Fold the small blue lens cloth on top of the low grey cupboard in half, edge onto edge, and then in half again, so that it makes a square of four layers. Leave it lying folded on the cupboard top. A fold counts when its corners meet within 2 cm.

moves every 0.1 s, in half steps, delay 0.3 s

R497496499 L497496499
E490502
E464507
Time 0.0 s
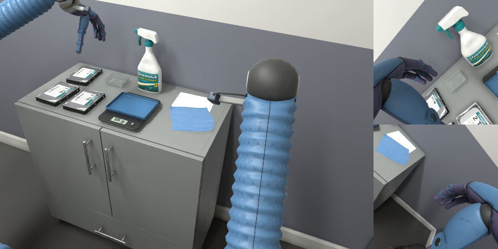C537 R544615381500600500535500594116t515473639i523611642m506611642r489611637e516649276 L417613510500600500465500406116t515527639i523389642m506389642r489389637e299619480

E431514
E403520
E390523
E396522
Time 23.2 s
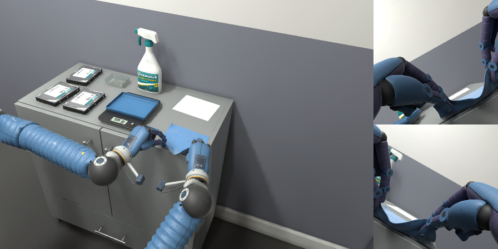C537 R513667434496551586519416551000t516529644i515544643m506537576r491536557e445732306 L487668443560551562481584450000t518473644i519458643m506463567r491464558e339667453

hold
hold
hold
hold
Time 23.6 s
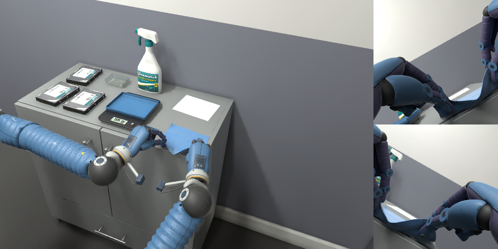C537 R513667434496551586519416551000t516529644i515544643m506537576r491536557e445732306 L487668443560551562481584450000t518473644i519458643m506463567r491464558e339667453

hold
hold
hold
hold
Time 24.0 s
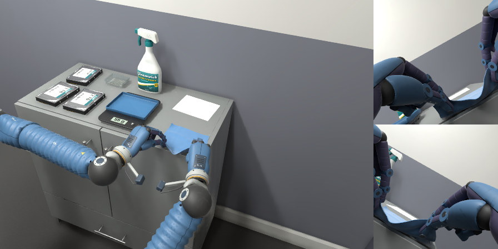C537 R513667434496551586519416551000t516529644i515544643m506537576r491536557e445732306 L487668443560551562481584450000t518473644i519458643m506463567r491464558e339667453

hold
hold
hold
hold
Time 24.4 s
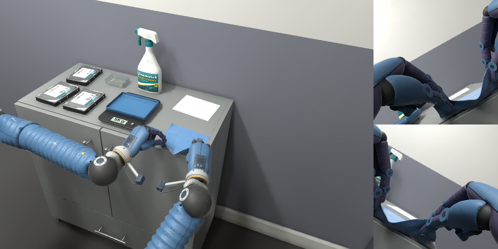C537 R513667434496551586519416551000t516529644i515544643m506537576r491536557e445732306 L487668443560551562481584450000t518473644i519458643m506463567r491464558e339667453

hold
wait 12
R500482504486500504500 L500482504486500506500e506492501
R502472510474500511500 L502470513472500510500e507484504
R505466516468500513500 L506464519467500512500e511466510
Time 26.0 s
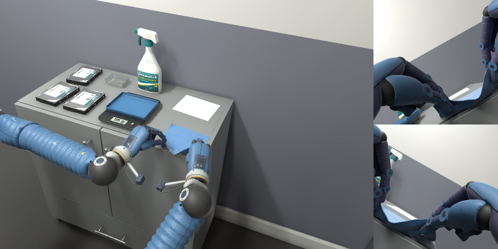C537 R513667434496551586519416551000t516529644i515544643m506537576r491536557e445732306 L487668443560551562481584450000t518473644i519458643m506463567r491464558e339667453

R507468522466500514500 L507470524466500514500e511448517
R509470530466500514500 L508470532466500514500e511436522
R511474535467500512500 L509474539466500514500e508432523
R512480541467500512500 L511480544467500514500e508434520
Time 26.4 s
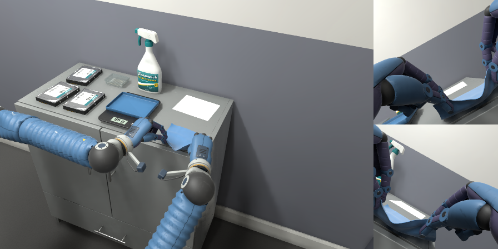C537 R514664436491566575525429565000t516529644i515544643m506537576r491536557e460724310 L489664446556566550475571434000t518473644i519458643m506463567r491464558e341659456

R513480543467500512500 L513480548467502514500e509434518
R515486544467500512500 L513486552466500514500e508438515
R516492547467500512500 L514492555467500512500e511440510
R516496547467500512500 L515496553467500512500e511446506
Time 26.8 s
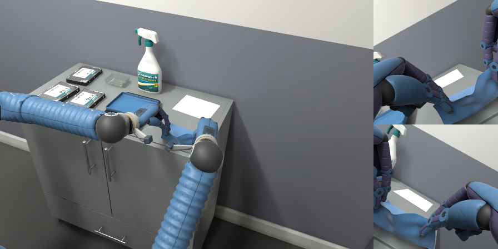C537 R516661443484581556530450581000t516529644i515544643m506537576r491536557e478712319 L491661454548582532469550419000t518473644i519458643m506463567r491464558e342644461

R515500544467500512500 L514500550466500514500e515448501
R513508543467502512500 L511508547466500514500e520454497
R512510541468502513500 L511510544467500512500e522458493
R511512535468500513500 L511512540467500512500e526464489
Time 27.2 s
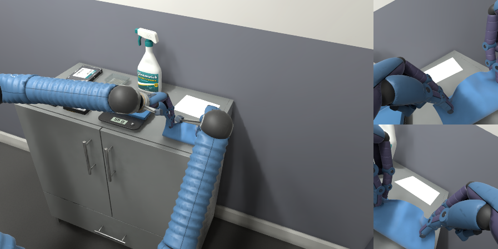C537 R519661452476591534534475591000t516529644i515544643m506537576r491536557e490698331 L494661464540591510466525409000t518472644i519458643m506463567r491464558e344632463

R509518530467500512500 L509518534468500513500e531472485
R508518527467500512500 L506522528468500513500e535478480
R507518522467500512500 L504518522467500512500e537484477
R503518515467500512500 L502518517467500512500e543498471
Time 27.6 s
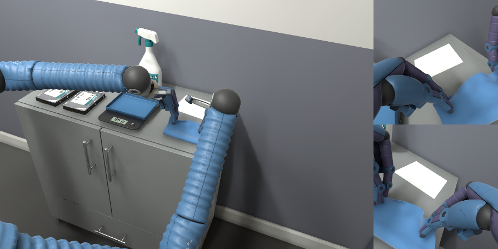C537 R522665460467594510535502594000t516529644i515544643m506537576r491536557e495687344 L497665472531594486465498406000t518472644i519458643m506463567r491464558e348623462

R501520512469500511500e512462533 L501522512469500511500e545506467
R500510504483500507500m500500496e512472515 L501512503480500508500e534504475
hold
R496494498
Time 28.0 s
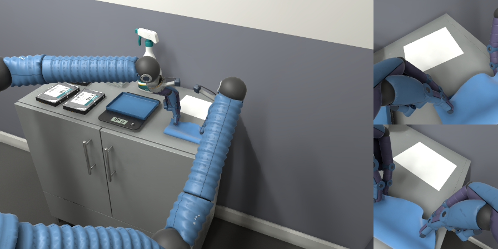C537 R523670463458590486534529590000t516530644i515544643m506537576r491536557e497678353 L498670476523590463466471410000t518472644i519458643m506463567r491464558e354621458

R496492500501500498500
hold
L498496499
hold
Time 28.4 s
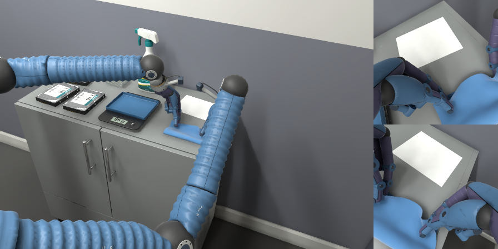C537 R523671463456588482533534588000t516530644i515544643m506537575r491536557e498677353 L498672476521588457467465412000t518472644i519458643m506463567r491464558e355620457

hold
hold
hold
hold
R498496499
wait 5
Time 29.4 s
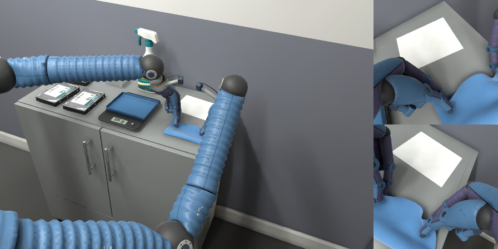C537 R523671463457588482533534588000t516529644i515544643m506537575r491536557e498677353 L498672476521588458467465412000t518472644i519458643m506463567r491464558e355620457

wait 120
R496492498504500497500t500510500i502491495r500499501 L496492498505500498500t498490500i499510494m501501500r500500501
R496490498506500497500t499496501i500508499m500499500r500498506 L496490498509502496500t497503501i497493499m501503504r500502505
R498488499509500496500t499481500i499522500m500498504r500498506 L496488498509502496500t498518500i497473500m500504507r500503509
R498488499511500497500t498475499i499526500m500498505r500496509 L497488501511500497500t498524499i498470500m500501507r500501508
R498488499511500497500i500525500r500498508 L498490499511500497500i499475499m500500506r500501507
R498490499509500496500r500499506 L498490499509500496500r500502504
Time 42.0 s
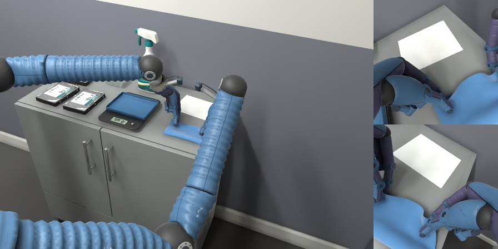C537 R523671463458590486534530589005t516524645i515553642m506535577r491534562e498678352 L498671476522590462465471411005t517477645i516447643m507466570r491467563e353620459

R497490501509500496500t499497499 L497490501509500496500m500500503
R497490501509500496500 L497490501509500496500m500500503
R498490499511502497500 L497492501509500496500m500500503
R500490500511502497500 L498492499509500496500m500500503
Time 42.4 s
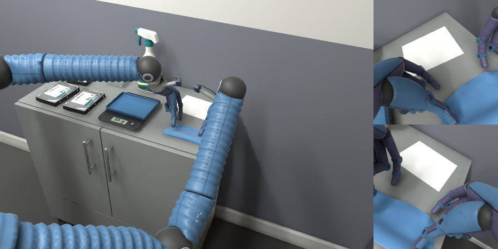C537 R523669464461592492534522591035t515506644i515578642m506535580r491532571e498680350 L498669477524592469465478409036t516495644i515423642m506466576r491469570e352618460

R499490502509500496500 L498490499511500497500m500500503
R497488501509500496500 L498486499509500496500
R497482501509500496500 L497480501509500496500
R497474501509500496500 L496474503509500496500
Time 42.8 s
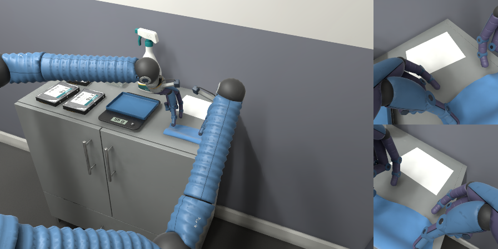C537 R524668465463593499535514592035t515506644i515578642m506535580r491532571e498682348 L498668477527593475464486408037t516496644i515422642m506466579r491469570e350617461

R498466499 L496466500506500497500e508482498
R496462498503496499500 L495462497
R496466498504484497500 L493454496502500501500
R496474498507470495500 L488450496504500502500
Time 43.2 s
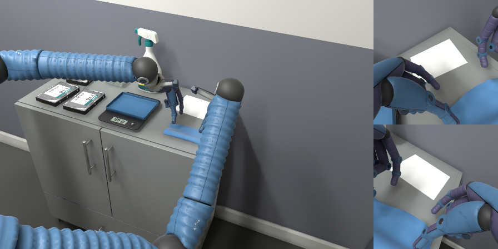C537 R524664465466594505536508593035t515506644i515578642m506535580r491532571e498682347 L499664478529594481464492407037t516496644i515422642m506466580r491469570e349614462

R499476497508464493500 L482448495504500502500
R500474496508464493500 L475450491503500504500
R500476491507464495500 L469452490503500504500e488474505
R501478489507464495500 L464456488503500504500e485474508
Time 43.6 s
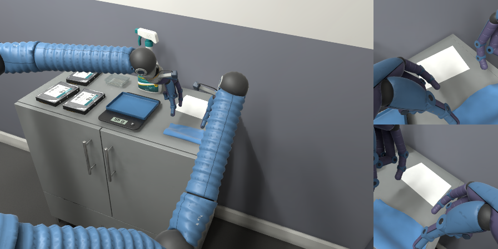C537 R524658465468595503518503598035t515506644i515578642m506535580r491532571e499678349 L497654478529594483464494407037t516496644i515422642m506466580r491469570e347609463

R505480487508464493500 L459464487503500504500e477478510
R506486485508462493500 L457466484
R508490481508462493500 L454470485503500504500
R508494481508464493500 L453474482
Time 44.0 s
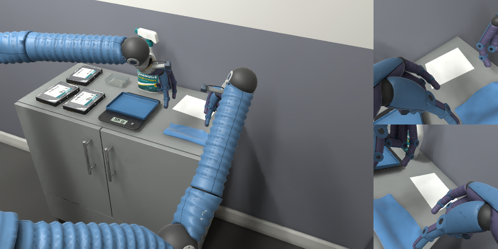C537 R525655463472596500491497600035t515506644i515578642m506535580r491532571e501674350 L489646475526595485464495407037t516496644i515422642m506466580r491469570e342602466

R508496481508464493500 L452476484503500504500
R507498483506464494500e514478496 L452478484503502504500
R507498483506464494500e521470486 L451482481503502504500
R508498481508464493500e525466479 L451484481503500504500
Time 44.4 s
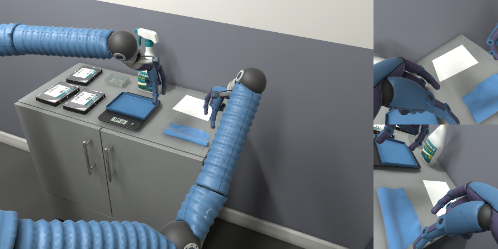C537 R528654459478597500463492593035t515506644i515578642m506535580r491532571e503672350 L480641472525596487465496406037t516496644i515422642m506466580r491469570e334598469

R507500483508464493500e524466481 L451486481503500504500
R507502483507464495500e523464483 L453486482503500504500
R506504485507462495500e523460483 L453490482503500504500
R507502483508464493500e523458483 L455490483
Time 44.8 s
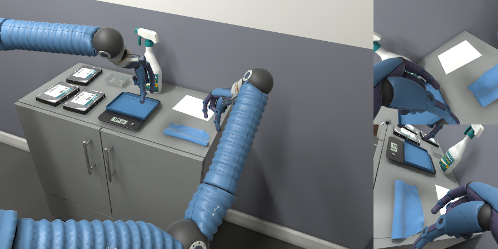C537 R530655456483599500439490579035t515506644i515578642m506535580r491532571e508665345 L469638468522597489464498407037t516496644i515422642m506466580r491469570e326595472

R507502483508464493500e517464489 L455490483503500504500
R504502484508464493500e515464492 L456492481503500504500
R503502486508464493500e518458491 L459492483503500504500
R505502487507466495500e513466498 L463492485
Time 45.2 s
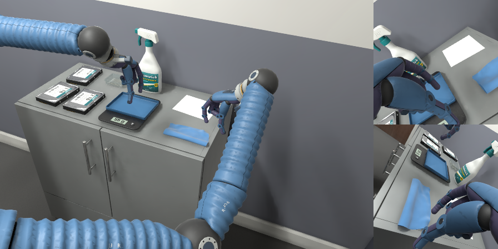C537 R532657453488599501419489558035t515506644i515578642m506535580r491532571e513656341 L460637465520598492465499406037t516496644i515422642m506466580r491469570e319593475

R503502490504478497500 L475494491502500501500
L490496497
hold
hold
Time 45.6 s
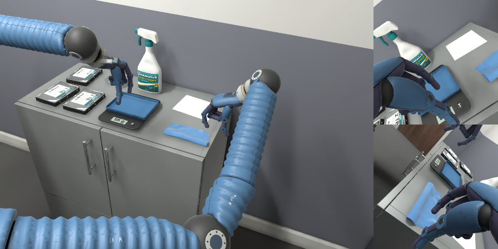C537 R533658450491600504408490537035t515506644i515578642m506535580r491532571e516650339 L453636462519598493465501406037t516496644i515422642m506466580r491469570e313592476

hold
hold
R496494500 L496494498
hold
R496494498 L496496498
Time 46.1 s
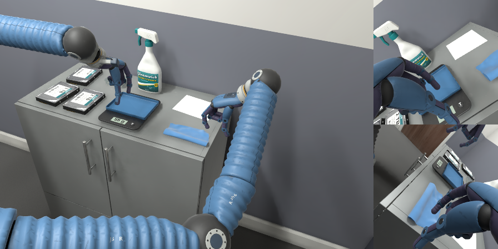C537 R534658450491600504408490537035t515506644i515578642m506535580r491532571e516650339 L453636462519598493465501406037t516496644i515422642m506466580r491469570e314592476

hold
L496496498
hold
R493498510499500497500
R486502531499500493500
R480508546497500489500
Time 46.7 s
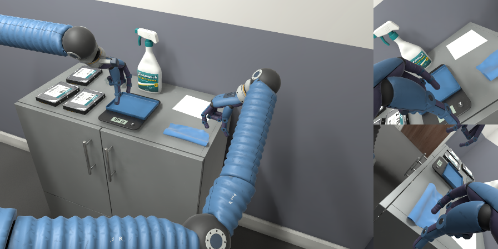C537 R533658450491600504408490537035t515506644i515578642m506535580r491532571e516650339 L453636462519598493465501406037t516496644i515422642m506466580r491469570e313591476

R477514551497498489500
R479522548496498491500
R482528543497500489500
R485534533497500489500
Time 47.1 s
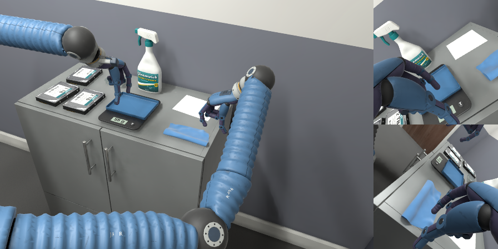C537 R531660457496600502407496537035t515506644i515578642m506535580r491532571e513650347 L453636462519598493465501406037t516496644i515422642m506466580r491469570e313591476

R488534523497500489500
R492530511497498489500
R494520503497498489500
R496510500
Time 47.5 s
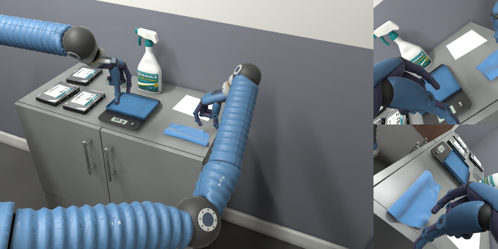C537 R528668466503600498407503536035t515506644i515578642m506535580r491532571e511651353 L453636462519598493465501407037t516496644i515422642m506466580r491469570e314591476

R496500498500500496500
hold
R496500495
R496500491i500501501
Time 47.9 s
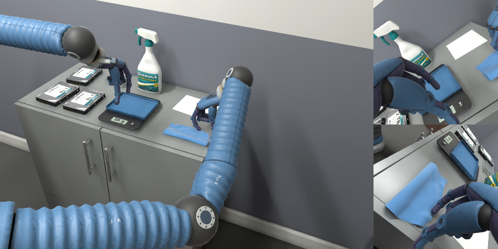C537 R528672467509600497407510535035t515506644i515578642m506535580r491532571e511651353 L453636462519598493465501406037t516496644i515422642m506466580r491469570e313591476

R495498488
R495498488
R496500491
R497500494
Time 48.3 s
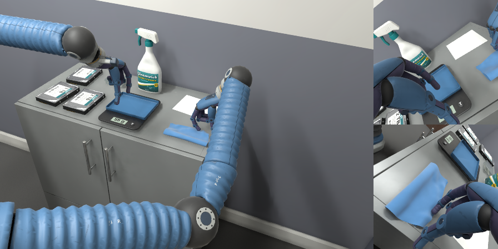C537 R527672466510599497407510536035t515506644i515577642m506535580r491532571e511652352 L453636462519598493465501406037t516496644i515422642m506466580r491469570e314591476

R496500495
R497490496
R498472495i501502501
R500456491
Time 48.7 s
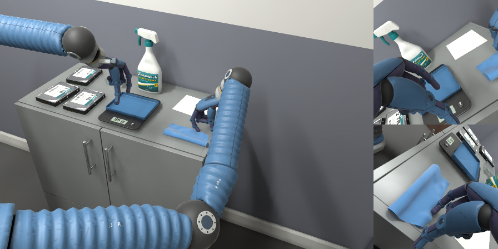C537 R527672464509600497407510536035t515506644i515577642m506535580r491532571e511652350 L453636462519598493465501406037t516496644i515422642m506466580r491469570e314591476

R500452482
R504464471i499499500e509486487
R509482462i499499499e511492474
R508492468
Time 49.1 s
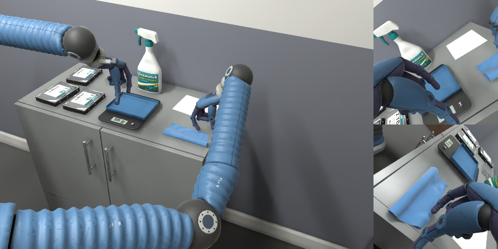C537 R527666463510599497407510536035t515506644i516579643m506535580r491532571e512650350 L453636462519598493465501407037t516496644i515422642m506466580r491469570e314591476

R501496485
R500494496
R498494499
hold
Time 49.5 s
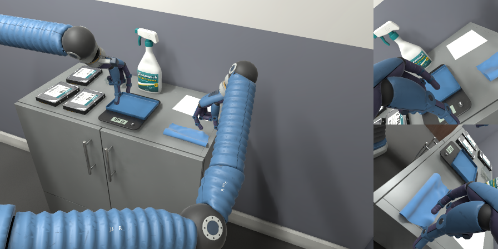C537 R529663457510599497407510535035t515506644i515578642m506535580r491532571e514649344 L453636462519598493465501406037t516496644i515422642m506466580r491469570e313591476

hold
R493510496
R487524495500502500500
R485532494499504502500
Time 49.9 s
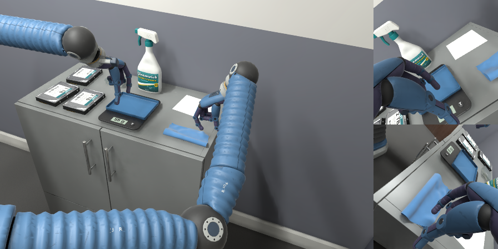C537 R529663457510599497407510536035t515506644i515578642m506535580r491532571e514649344 L453636462519598493465501407037t516496644i515422642m506466580r491469570e313591476

R485530494
R487522495500502500500
R490514497500502500500
R494504499
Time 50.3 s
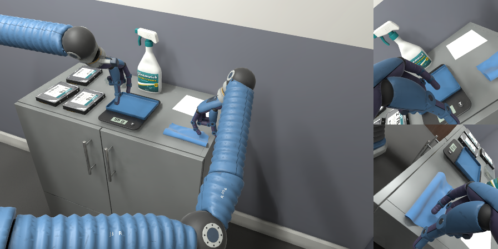C537 R527670456509600496408510537035t515506644i515578642m506535580r491532571e514652341 L453636462519598493465501406037t516496644i515422642m506466580r491469570e313591476

hold
hold
Ri501502501
R499500497500500500500
R508504493505500512500
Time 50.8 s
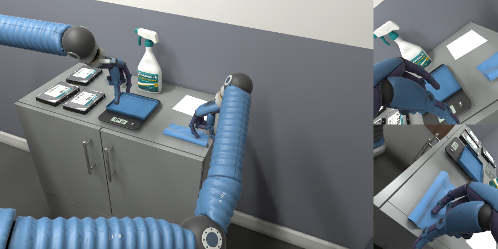C537 R526672456509600496408509538034t515506644i515576641m506535580r491532571e514653340 L453636462519598493465501406037t516496644i515422642m506466580r491469570e313591476

R517510489511500526500i500502501
R525514486514500533500i500502501
R527514487514500533500i500500501
R527516487513500532500
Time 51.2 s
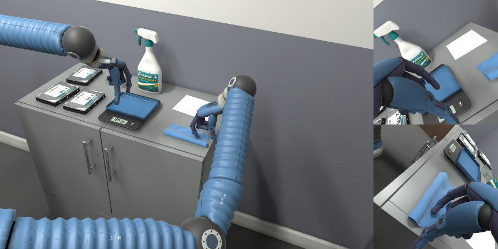C537 R527673455499600500408499538036t515506644i515579642m506535580r491532571e514655339 L453636462519598493465501407037t516496644i515422642m506466580r491469570e314591476

R525516486513500532500i500496500
R525516486513500532500i500495500
R524514488513500532500i500494500
R519514490513500532500i501494499e488516519
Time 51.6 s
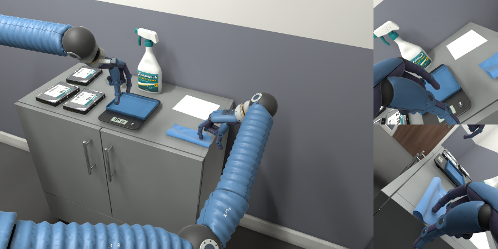C537 R532676453474596511411472537037t515506644i515583643m506535580r491532571e512660338 L453636462519598493465501406037t516496644i515422642m506466580r491469570e313591476

R516514491514500533500i501494499e487516520
R512514490514500533500i501494499
R506514494513500532500
R501514498513500532500i500495500
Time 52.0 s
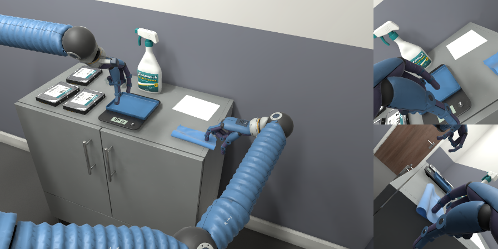C537 R536678451451585520422447533036t515506644i515579642m506535580r491532571e510664340 L453636462519598493465501407037t516496644i515422642m506466580r491469570e313591476

R498512499514500530500
R493502501509500518500
R485492503i500495499
R468488510i500496499
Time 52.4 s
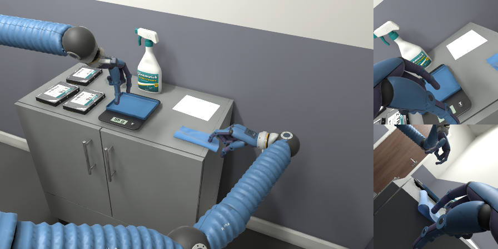C537 R536680451432568528437427526035t515506644i515578642m506535580r491532571e506669344 L453636462519598493465501406037t516496644i515422642m506466580r491469570e313591476

R455486517500500500500
R466482514i500502500
R485476503i500504501
R496470498e505486507
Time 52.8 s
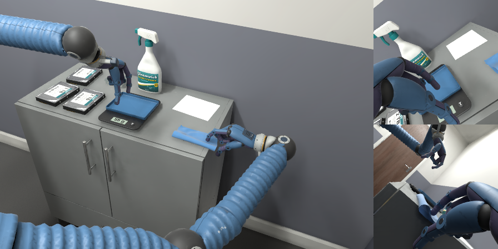C537 R530679454431566529439425526033t515506644i515574642m506535580r491532571e505672343 L453636462519598493465501406037t516496644i515422642m506466580r491469570e313591476

R498470499e507486508
R496468498
R496470498
R502468496
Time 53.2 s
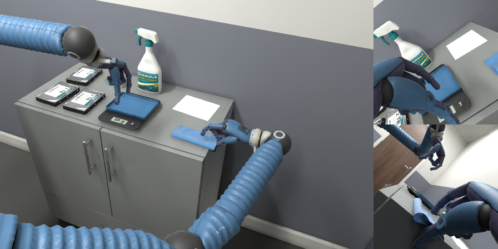C537 R529674454431566529439425526035t515506644i515577643m506535580r491532571e506671343 L453636462519598493465501406037t516496644i515422642m506466580r491469570e313591476

R505472496t500498500
R502482496
hold
R496494498t499500500
